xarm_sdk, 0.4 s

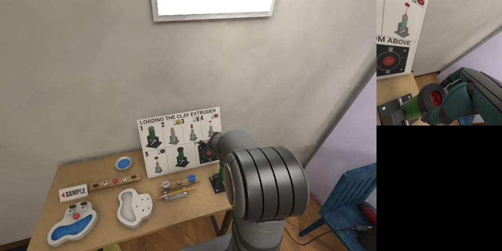R 417 -144 178, 0 1 -100, 45 -89 -1, 33, tips 13 8 105, 13 70 105, 5 38 53. Base. Camera 21 136 759, 74 -20 -64, -27 -96 0
arm.set_servo_cartesian([416.7, -143.8, 177.7, -179.4, -0.6, 26.9])
arm.set_gripper_position(351)
arm.move_thumb(12.9, 7.9, 104.7)
arm.move_index(12.6, 70.1, 105.4)
arm.move_middle(5.5, 37.6, 53.0)
base.move(0.0, 0.0, 0.0)

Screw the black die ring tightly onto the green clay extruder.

arm.set_servo_cartesian([415.8, -143.5, 177.5, -180.1, 0.1, -30.9])
arm.set_gripper_position(196)
arm.move_thumb(14.7, 23.1, 103.4)
arm.move_index(13.8, 52.5, 103.1)
base.move(0.1, -0.1, 0.0)
